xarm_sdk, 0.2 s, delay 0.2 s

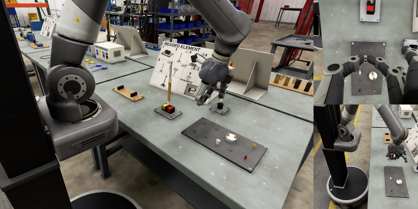R 504 -159 165, 5 26 -96, 99 8 7, 4, tips 0 -15 176, 30 94 176, 0 12 178, -30 95 176. Camera -52 -535 504, 56 66 -50, 77 -64 2
arm.set_servo_cartesian([503.6, -159.1, 164.7, 175.7, -14.7, 95.8])
arm.set_gripper_position(22)
arm.move_thumb(0.0, -15.0, 175.8)
arm.move_index(30.3, 94.0, 175.9)
arm.move_middle(0.0, 12.3, 178.0)
arm.move_ring(-30.3, 95.2, 175.8)

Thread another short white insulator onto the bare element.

arm.set_servo_cartesian([508.8, -116.1, 218.0, 175.9, -15.0, 95.9])
arm.set_gripper_position(0)
arm.move_thumb(0.0, -9.4, 173.9)
arm.move_index(30.3, 94.1, 175.8)
arm.move_middle(0.0, 3.6, 173.9)
arm.move_ring(-30.3, 94.9, 176.0)
